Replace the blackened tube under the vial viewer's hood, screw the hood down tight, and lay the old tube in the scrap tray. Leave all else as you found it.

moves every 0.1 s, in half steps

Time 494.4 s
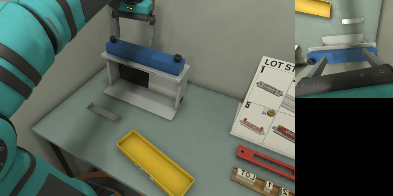C543 R490584410500600500406500535110

R499498498500500500495
R494498502
R487500511500502500485
R476502522500504500500
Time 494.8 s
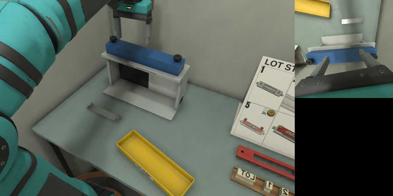C543 R489584411500600500406500535094

R468504533500506500484
R456508547500508500500
R445510558500512500485
R438510566500512500500
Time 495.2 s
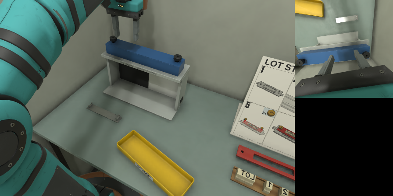C543 R481585420500600500408501540063

R433510568501512502489
R437510565501512502500
R443508558503512501494
R455506544
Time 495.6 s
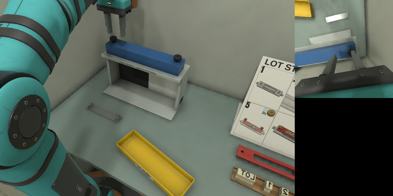C543 R471587430500600500411500546046

R465504533500506500500
R477500521500504500500
R486500512
hold
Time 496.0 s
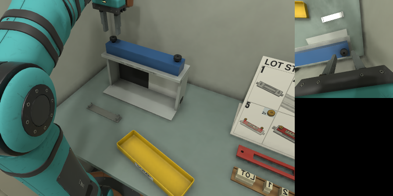C543 R468588434501600500412501548046

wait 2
R501498497
hold
R503496496
R502496495
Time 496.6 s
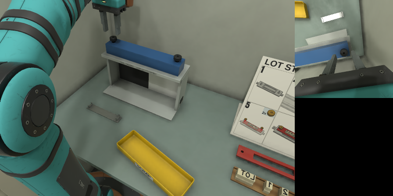C543 R468588434500600500412500548046

hold
hold
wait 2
R500502500
R500506500
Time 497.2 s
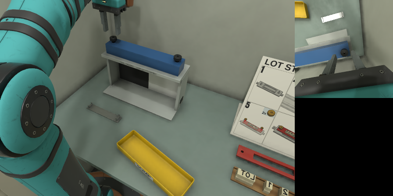C543 R468588434500600500412500548046

R500512500
R500518500500500500497
R500524500
R500530500
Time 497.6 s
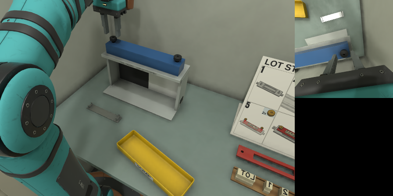C543 R468591434500600500412501548043

R502530499
R502526499
R502520499
R500514500501500502497
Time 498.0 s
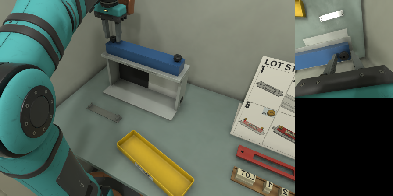C543 R468595435500600500412501548043

hold
R499502498
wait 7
R499498498
hold
hold
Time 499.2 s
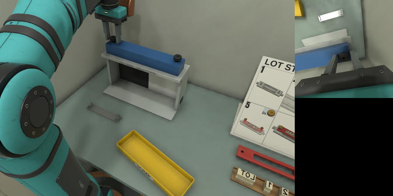C543 R468597435500600500412500548040

R499498498500500500492
hold
R499498498502500499492
hold
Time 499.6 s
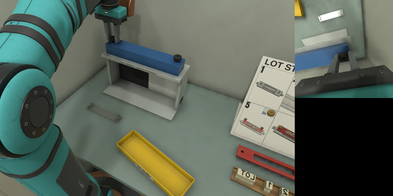C543 R468597435500600500412500548028

R499498498500500500492
hold
R499498498500500500492
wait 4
R499498498500492500500
R499498498500474500500
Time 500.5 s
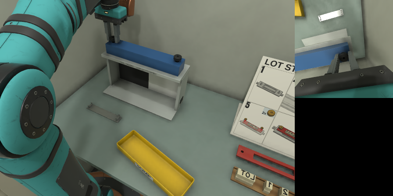C543 R468597435500600500412500548027

R499498498500458500500
R499498498500450500500
R499498498500448500500
R499498498500446500500
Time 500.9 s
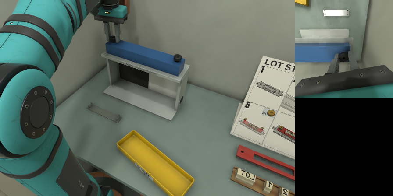C543 R468597435500600500403500524027

R500498498500446500500
R500498498500446500500
R500498498500446500500
R500498498500446500500
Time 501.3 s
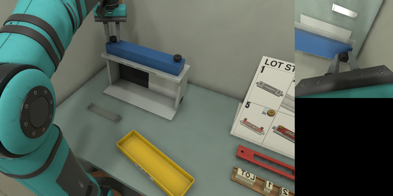C543 R468597435500600500400500493027

R498498498500446500500
R498498498500448500500
R499498498500448500500
R501498498500450500500
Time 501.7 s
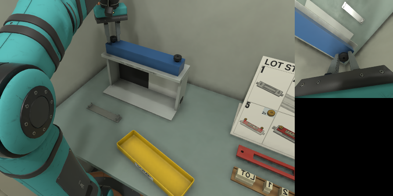C543 R468597435500600500407500463027

R501498498500464500500
R501498498500480500500
hold
hold
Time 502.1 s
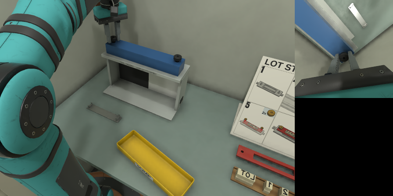C543 R468597435500600500414500449027

hold
R499498497500494500500
R499498497500460500500
R499498497500422500500
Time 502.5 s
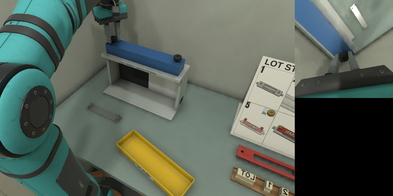C543 R468597435500600500421500439027

R499498497500394500500
R500498497500382500500
R500498497500378500500
R501498497500376500500
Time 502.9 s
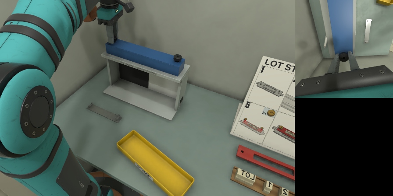C543 R468597435500600500476500403027

R501498497500376500500
R500498498500376500500
R500498498500378500500
R500498498500378500500
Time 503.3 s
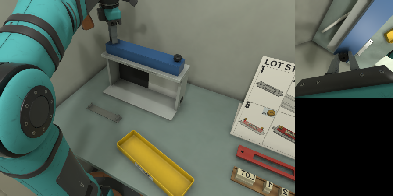C543 R468597435500600500545500411027

R501498498500388500500
R499498497500424500500
R500498497500460500500
hold
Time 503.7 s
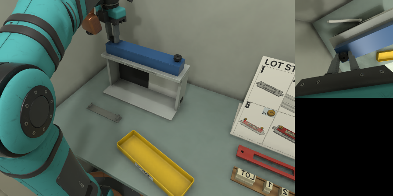C543 R468597435500600500577500437027

hold
hold
R500496497
R500494497
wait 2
R500498497500500500515
hold
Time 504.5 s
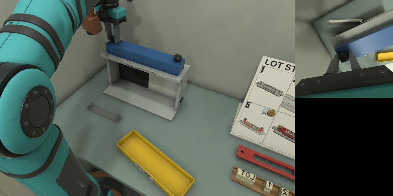C543 R468596435500600500578500437041

hold
hold
hold
hold
R499498498500524500500
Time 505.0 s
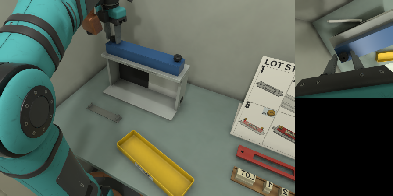C543 R468597435500600500578500437042

R499498498500562500500
R499498498500594500500
R500498497500612500500
R500498497500618500500
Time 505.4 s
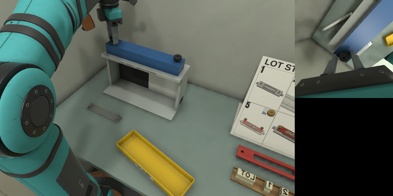C543 R468597435500600500536500407042

R499498497500620500500
R501498498502620501500
R500498498502620500500
R500498496502620500500
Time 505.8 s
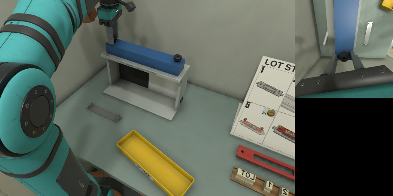C543 R468597435500600500468500405042

R499498496500620500500
R499498498500618500500
R499498498500618500500
R499498499500620500500
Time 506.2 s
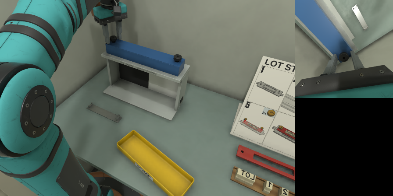C543 R468597435500600500416500446042

R500496497501620498500
R501496498501620498500
R501498498501620498500
R500498498500620500500
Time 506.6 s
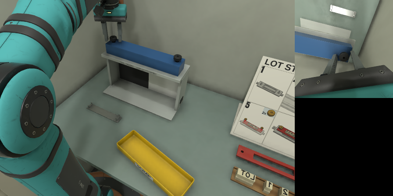C543 R468597435500600500401500513042

R500498498500620500500
R500498498500602500500
R499498498500566500500
hold
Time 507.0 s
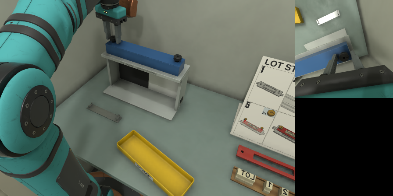C543 R468597435500600500421500561042

R498498497
hold
hold
hold
R500498497502500499492
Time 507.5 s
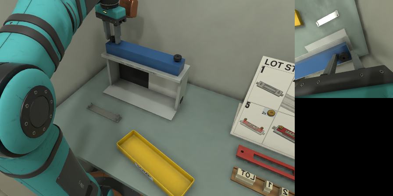C543 R468597435500600500422500563042

hold
hold
R500498500500500500492
R500498500
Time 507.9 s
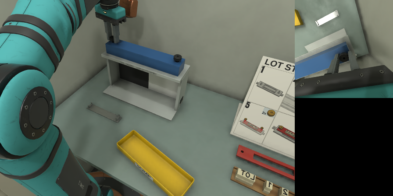C543 R468597435500600500422500563028

R500498500500500500492
hold
R500498497500500500492
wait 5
R500498497500482500500
R500498497500446500500
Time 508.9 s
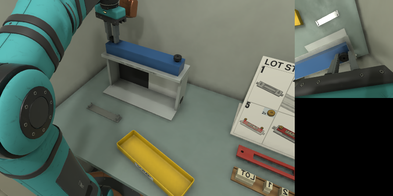C543 R468597435500600500421500561027

R500498497500410500500
R501498497500390500500
R501498497500382500500
R501498498500380500500
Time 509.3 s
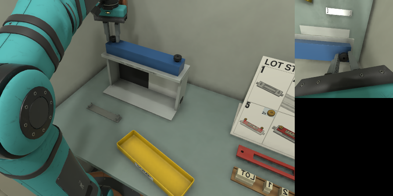C543 R468597435500600500401500510027

R502498498500378500500
R500498498500378500500
R500498498500378500500
R501498498500380500500
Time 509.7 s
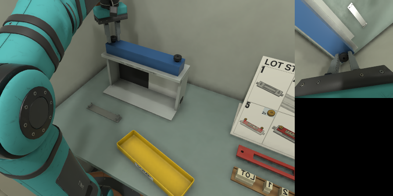C543 R468597435500600500417500444027

R501498498500380500500
R501498499500380500500
R500498500500378500500
R500498500500378500500
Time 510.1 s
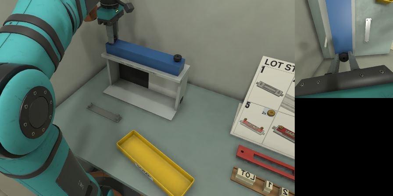C543 R468597435500600500473500404027

R499498498500378500500
R500498498500380500500
R500498498500380500500
R499498498500378500500
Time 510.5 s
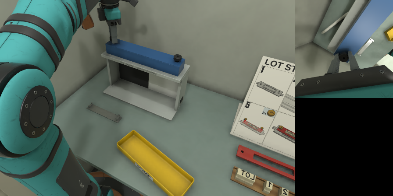C543 R468596435500600500541500409027

R498498499500396500500
R499498497500432500500
hold
hold
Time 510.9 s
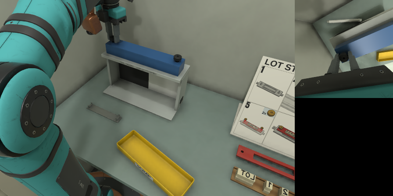C543 R468596435500600500577500436027

hold
hold
R500496497
R500494497
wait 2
R500498497500500500515
hold
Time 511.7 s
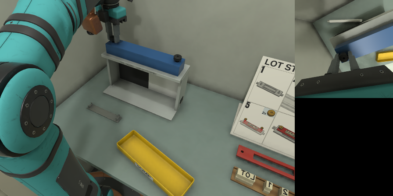C543 R468596435500600500578500437033

hold
hold
hold
R499498498500514500500
R499498498500550500500
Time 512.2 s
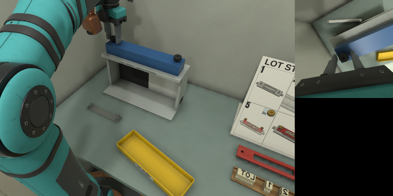C543 R468596435500600500575500434042

R499498498500586500500
R499498499500608500500
R500498497500616500500
R499498497500618500500
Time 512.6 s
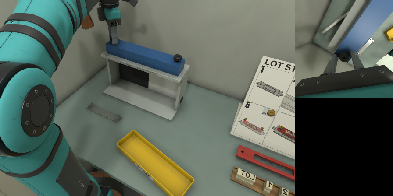C543 R468596435500600500525500403042

R499498496502620501500
R499498496502620500500
R498498496502620500500
R500498498500620500500
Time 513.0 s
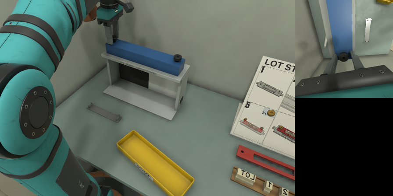C543 R468597435500600500458500409042

R500498500500620500500
R500498500500620500500
R500498497500620500500
R500498497501620498500
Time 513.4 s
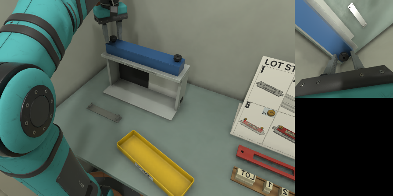C543 R468597435500600500410500457042

R500498496501620498500
R499498497501620498500
R498498498500618500500
R498498498500618500500
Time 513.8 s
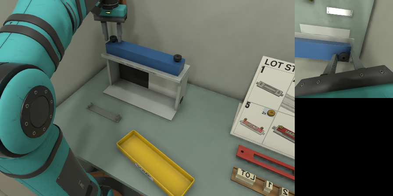C543 R468597435500600500403500525042

R500498498500610500500
R501498497500578500500
R501498497
hold
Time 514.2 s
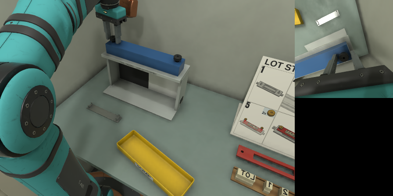C543 R468597435500600500422500562042

R500498497502504499500
hold
hold
R499498498
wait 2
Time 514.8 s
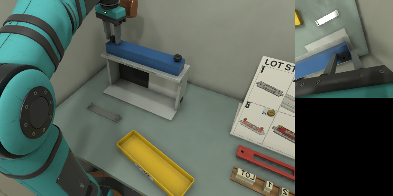C543 R468597435501600500422500563042

R500498497500500500492
hold
R500496497500500500492
R499496498500500500492
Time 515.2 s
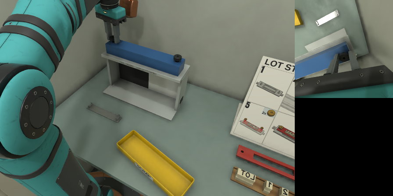C543 R468597435501600500422500563030

R499498498500500500492
hold
hold
R500498497500500500492
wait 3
R500498497500490500500
R500498497500458500500
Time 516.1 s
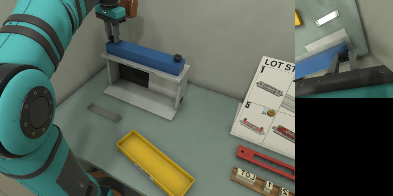C543 R468597435501600500422500562027

R500498497500420500500
R500498497500394500500
R499498498500382500500
R499498498500380500500
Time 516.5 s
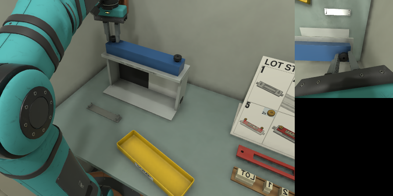C543 R468597435500600500401500515027

R500498498500380500500
R500498498500380500500
R500498498500378500500
R501498498500378500500
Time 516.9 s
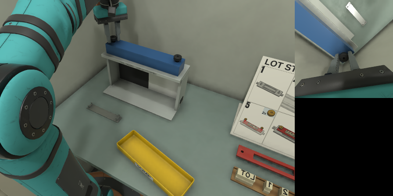C543 R468597435500600501414500448027

R501498498500378500500
R501498498500380500500
R500498500500380500500
R499498498500380500500
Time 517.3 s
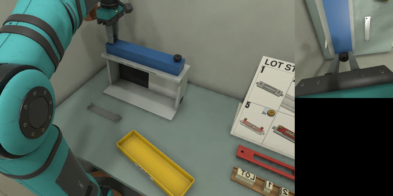C543 R468597435500600500468500405027

R499498498500378500500
R500498498500378500500
R500498498500378500500
R500498498500378500500
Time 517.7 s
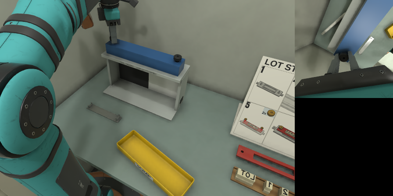C543 R468597435499600500536500407027

R501498498500388500500
R501498498500422500500
hold
hold
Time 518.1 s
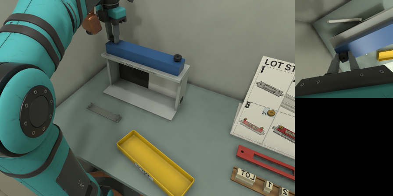C543 R468596435499600500577500436027

R499498498500496500500
hold
R500498497
R500496497
R500494497
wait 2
R500498497500500500515
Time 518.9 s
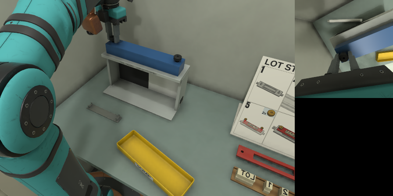C543 R468596435499600500578500437027

hold
hold
hold
hold
R499498498500508500500
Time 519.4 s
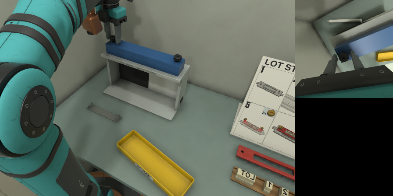C543 R468596435499600500578500437042

R499498498500542500500
R499498498500578500500
R500498497500606500500
R500498497500616500500
